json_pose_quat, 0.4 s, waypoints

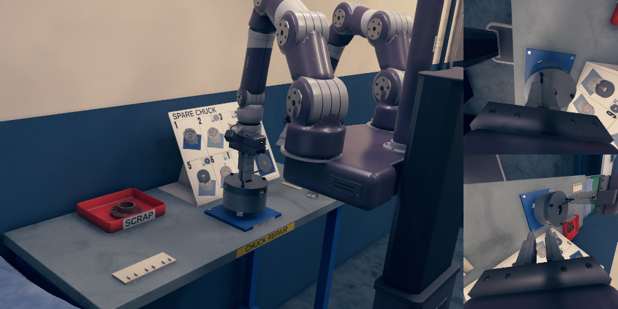R 390 -162 181, -2 71 -71, -1 71 71, 21. L 352 55 144, -1 0 -100, 100 -4 -1, 5. Base. Camera -486 1050 616, 64 -71 -30, -73 -68 7
{"right": {"position": [0.390, -0.162, 0.181], "rotation": [0.006, 0.006, -0.924, -0.383], "gripper": 0.021}, "left": {"position": [0.352, 0.055, 0.144], "rotation": [0.003, -0.720, -0.694, 0.004], "gripper": 0.005}, "base": [0.000, 0.000, 0.000]}

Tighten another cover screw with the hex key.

{"left": {"position": [0.351, 0.055, 0.144], "rotation": [0.001, -0.752, -0.659, 0.001], "gripper": 0.000}}
